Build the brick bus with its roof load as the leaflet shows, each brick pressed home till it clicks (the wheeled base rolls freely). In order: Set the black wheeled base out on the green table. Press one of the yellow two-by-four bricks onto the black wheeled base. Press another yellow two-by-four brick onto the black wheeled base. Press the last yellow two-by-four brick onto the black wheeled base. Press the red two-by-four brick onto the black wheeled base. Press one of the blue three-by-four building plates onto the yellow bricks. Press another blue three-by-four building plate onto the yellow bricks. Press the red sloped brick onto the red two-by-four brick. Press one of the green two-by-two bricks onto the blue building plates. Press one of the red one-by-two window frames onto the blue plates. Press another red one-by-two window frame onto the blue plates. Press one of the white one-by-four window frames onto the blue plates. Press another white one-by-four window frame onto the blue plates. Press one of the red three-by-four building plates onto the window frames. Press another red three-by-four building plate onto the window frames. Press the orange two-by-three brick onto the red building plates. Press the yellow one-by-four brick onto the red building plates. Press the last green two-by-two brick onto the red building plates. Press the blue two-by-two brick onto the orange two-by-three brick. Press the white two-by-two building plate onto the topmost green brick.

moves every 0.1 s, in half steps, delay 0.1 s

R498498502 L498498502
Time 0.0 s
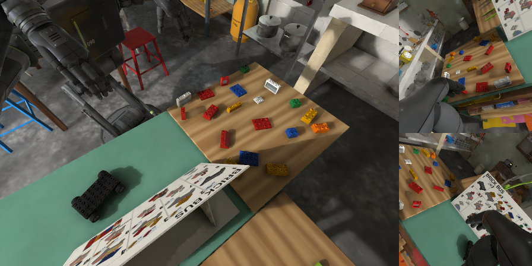C557 R425585346500600500584500446096t515488623i521606624m504606625r487607622l472604602e358587321 L470596419500600500416500554096t515512623i521394624m504394625r487393622l472396602e489580493

B502502497
L500498502 B508508488
B517516477
B525524465
B533531456
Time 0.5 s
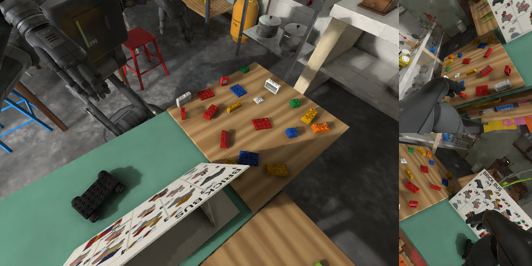C557 R426585344500600500580500441096t515488623i521606624m504606625r487607622l472604602e359587324 L476596414500600500420500560096t515512623i521394624m504394625r487393622l472396602e500581487

B539536447
R504498500 B544540441
B546542437
L498498500 B549543434
B548543435
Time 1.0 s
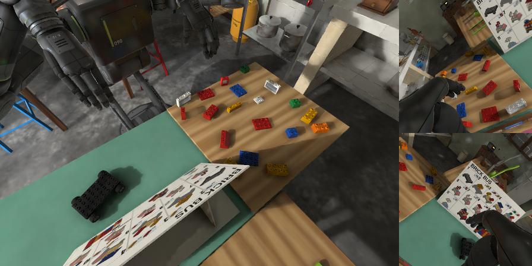C557 R432585337500600500565500424096t515488623i521606624m504606625r487607622l472604602e361587333 L497596394500600500435500576096t515512623i521394624m504394625r487393622l472396602e536580459

B546542438
B543539443
B538534449
B532529456
B524523466
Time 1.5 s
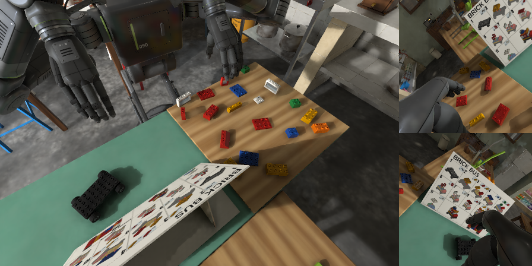C557 R437585329500600500548500412096t515488623i521606624m504606625r487607622l472604602e365587340 L512596372500600500452500588096t515512623i521394624m504394625r487393622l472396602e563580427

B516516477
B508508489
hold
hold
hold
